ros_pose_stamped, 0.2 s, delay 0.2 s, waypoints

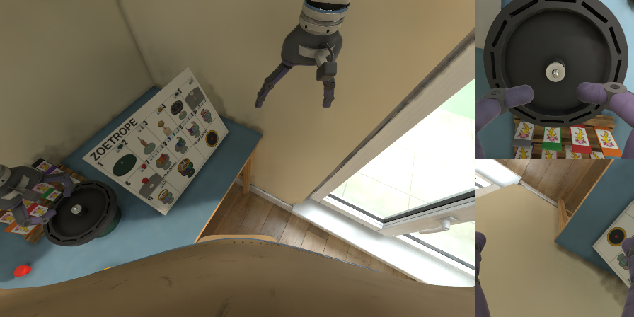R 392 -118 1103, 0 0 -100, 0 100 0, 126, tips 0 -74 146, 0 74 147. L 231 464 900, -3 -12 -99, -95 31 -1, 36, tips 0 27 130, 0 -26 131. Base. Camera 85 2 1389, 50 0 -86, 0 -100 0
right_pose: {position: {x: 0.3915, y: -0.1182, z: 1.1034}, orientation: {x: 0.000, y: -1.000, z: 0.001, w: 0.001}}
right_gripper: {position: 0.1261}
right_thumb: {thumb_x: 0.0000, thumb_y: -0.0744, thumb_z: 0.1461}
right_index: {index_x: 0.0000, index_y: 0.0736, index_z: 0.1467}
left_pose: {position: {x: 0.2312, y: 0.4641, z: 0.9001}, orientation: {x: 0.584, y: -0.809, z: 0.038, w: 0.047}}
left_gripper: {position: 0.0363}
left_thumb: {thumb_x: 0.0000, thumb_y: 0.0270, thumb_z: 0.1302}
left_index: {index_x: 0.0000, index_y: -0.0259, index_z: 0.1306}
base: {forward: 0.0000, left: 0.0000, turn_left: 0.000}

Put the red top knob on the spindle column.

right_pose: {position: {x: 0.3917, y: -0.1182, z: 1.1034}, orientation: {x: 0.000, y: -1.000, z: 0.001, w: 0.001}}
left_pose: {position: {x: 0.2317, y: 0.4650, z: 0.9060}, orientation: {x: 0.579, y: -0.813, z: 0.034, w: 0.051}}
left_gripper: {position: 0.0360}
left_thumb: {thumb_x: 0.0000, thumb_y: 0.0272, thumb_z: 0.1302}
left_index: {index_x: 0.0000, index_y: -0.0261, index_z: 0.1305}
base: {forward: 0.0001, left: 0.0000, turn_left: 0.000}
